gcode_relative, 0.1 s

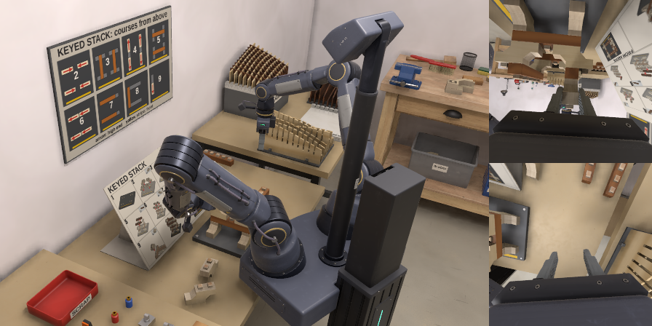R 538 -205 199, 0 1 -100, 71 -70 0, 50. L 372 155 194, 38 -83 -41, 91 42 0, 29. Base. Camera -668 946 1105, 64 -57 -52, -63 -77 6

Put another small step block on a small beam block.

T2 G91 G1 X-0.4 Y-0.3 Z-0.2 A0.0 B0.0 C0.0 S51.9
